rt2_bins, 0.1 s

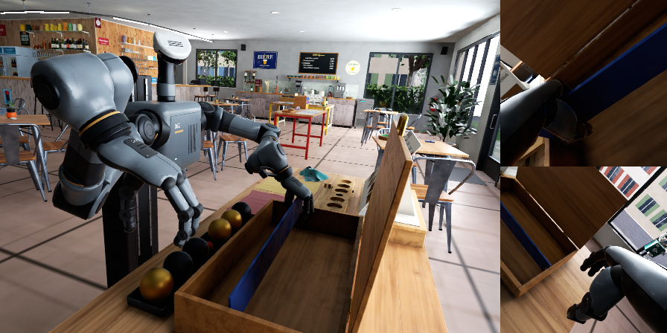R 419 -641 284, 0 0 -100, 98 18 0, 69, tips 16 4 124, 27 89 125, 6 90 124, -16 90 121. L 555 -59 77, 0 0 -100, -99 10 0, 12, tips 16 -32 124, 25 -61 125, 6 -60 124, -14 -61 121. Base. Camera 658 -1013 495, -26 93 -26, 96 29 6

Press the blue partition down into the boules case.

0 128 128 128 128 128 128 71 128 128 128 128 128 128 128 128 128 128 128 128 127 128 126 128 128 128 224 128 128 128 128 128 128 128 128 128 128 128 128 128 128 128
